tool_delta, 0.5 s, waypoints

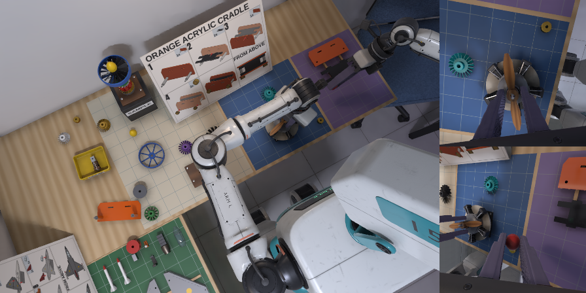R 388 997 411, -44 87 -23, 77 50 41, 25. L 226 1039 300, 0 100 0, 71 0 -70, 29. Base. Camera 1124, 0 98 19, 100 0 0

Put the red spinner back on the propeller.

R500500500500500500475 L500500494500500501531 B499500500
